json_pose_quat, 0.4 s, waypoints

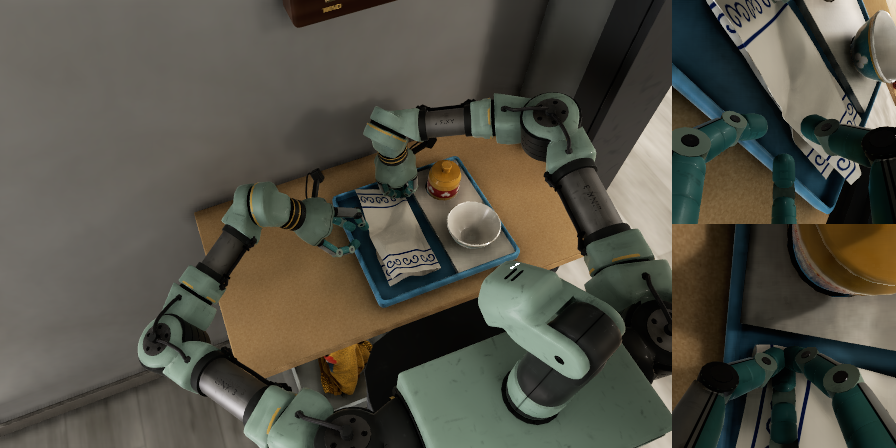R 571 -91 26, 6 -18 -98, -94 33 -12, 0, tips 0 -6 148, 6 3 149, -4 2 149. L 484 51 65, -10 -73 -67, -9 -67 74, 29, tips 0 23 146, 20 -11 147, -19 -11 146. Base. Camera -74 246 1006, 53 -15 -84, -35 -94 -5
{"right": {"position": [0.571, -0.091, 0.026], "rotation": [0.027, 0.573, -0.814, 0.090], "gripper": 0.000, "thumb": [0.000, -0.006, 0.148], "index": [0.006, 0.003, 0.149], "middle": [-0.004, 0.002, 0.149]}, "left": {"position": [0.484, 0.051, 0.065], "rotation": [0.404, 0.912, -0.064, -0.027], "gripper": 0.029, "thumb": [0.000, 0.023, 0.146], "index": [0.020, -0.011, 0.147], "middle": [-0.019, -0.011, 0.146]}, "base": [0.000, 0.000, 0.000]}

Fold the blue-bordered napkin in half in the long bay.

{"right": {"position": [0.571, -0.092, 0.020], "rotation": [0.029, 0.573, -0.814, 0.090], "gripper": 0.017, "thumb": [0.000, 0.010, 0.139], "index": [-0.017, -0.009, 0.134], "middle": [0.017, -0.010, 0.134]}, "left": {"position": [0.483, 0.079, 0.083], "rotation": [0.370, 0.928, -0.047, -0.020], "gripper": 0.030, "index": [0.020, -0.011, 0.146], "middle": [-0.020, -0.011, 0.146]}}
